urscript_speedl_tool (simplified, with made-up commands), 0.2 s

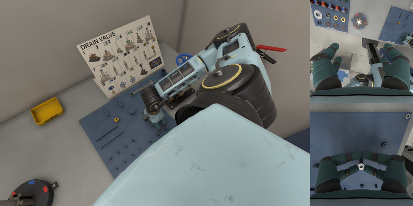R 1 648 297, 5 100 4, 65 0 -76, 0, tips 19 -6 109, 19 7 109, -19 12 109, -19 -13 109. L -417 88 -50, 0 100 0, 61 0 79, 100, tips 19 58 131, 19 -58 131, -19 -58 131, -19 58 131. Base. Head -52 58. Camera 668, 0 85 53, 100 0 0

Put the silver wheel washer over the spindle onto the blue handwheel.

right: speedl(in_tool([0.033, -0.011, -0.101, 0.00, 0.00, 0.00]), a=5)
right: rq_move(255)
right: set_thumb([0.000, -0.007, -0.003])
right: set_index([0.000, 0.000, 0.000])
right: set_middle([0.000, 0.000, 0.000])
right: set_ring([0.000, 0.000, 0.000])
left: speedl(in_tool([0.000, 0.000, 0.000, 0.00, 0.00, 0.00]), a=5)
left: rq_move(28)
left: set_thumb([0.000, 0.000, 0.000])
left: set_index([0.000, 0.000, 0.000])
left: set_middle([0.000, 0.000, 0.000])
left: set_ring([0.000, 0.000, 0.000])
set_base([0.000, 0.000, 0.00])
set_head([0.00, 0.00])
